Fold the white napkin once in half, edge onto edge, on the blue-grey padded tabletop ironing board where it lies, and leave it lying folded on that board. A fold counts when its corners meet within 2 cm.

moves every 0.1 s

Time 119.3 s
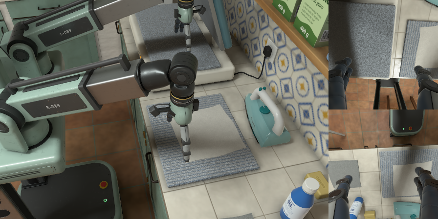C546 R514672391500600500478500598126t500425646i512574647m488574647e491621395 L524676520500600500522500402126t500575645i512426647m488426647e500622516

R500499500t500501500i500499500m500499500 L500499500t500499500i500501500m500501500
R501499501500502500500t500512500i500488500m500488500 L500499499500502500500t500488500i500512500m500512500
R502499502500504500500 L500499497500504500500i500512500m500512500
R504499505500510500500t500510499i500490499m500490499 L501500493500510500500t500489500i500511500m500511500
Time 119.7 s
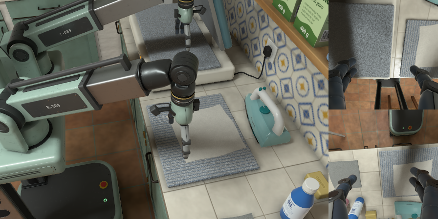C546 R515672391500600500481500598109t500436646i512562647m488562647e492621395 L524676519500600500519500402110t500564646i512437647m488437647e500622516

R508500507500516500500t500507499i500490499m500490499 L503500488500516500500t500493500i500511500m500511500
R512501511500520500500t500506500i500489500m500489500 L505501482500520500500t500494500i500511500m500511500
R516502513500522500500t500506500i500488500m500488500 L506501476500522500500t500495500i500511500m500511500
R519503516500523500500t500506500i500488500m500488500 L507503472500523500500t500494500i500511500m500511500
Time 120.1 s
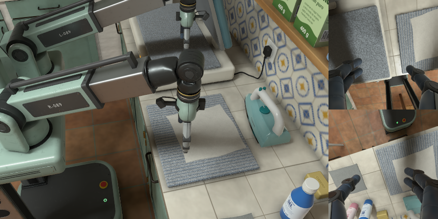C546 R519673395500600500506500600089t500444646i512550647m488550647e495621398 L526677512500600500494500400090t500557646i512450647m488450647e502623511

R521506518500523500500t500507500i500488500m500488500 L508505469500523500500t500493500i500511500m500511500
R523509519500522499500t500508500i500488500m500488500 L508508467500523500500t500492500i500511500m500511500
R523512520500522499500t500509500i500488500m500488500 L508511466500522500500t500491500i500512500m500512500
R523514520501522499500t500509500i500488500m500488500 L508514466500522499500t500491500i500512500m500512500
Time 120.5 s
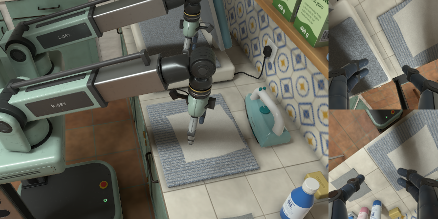C546 R528677402500600500534500594065t500453646i512535647m488535647e503623404 L529680500500600501466501406067t500547646i512463647m488463647e504625501

R523517520501523500500t500509500i500495500m500495500 L509516465500522499500t500491500i500510500m500510500
R523521520500523500500t500509500i500495500m500495500 L509519465500523500500t500492500i500505500m500505500
R523524520500523500500t500511500 L509521466500523500500t500489500i500503500m500503500
R523528520500522499500t500501500i500498500m500498500 L509525466499522500500t500492500
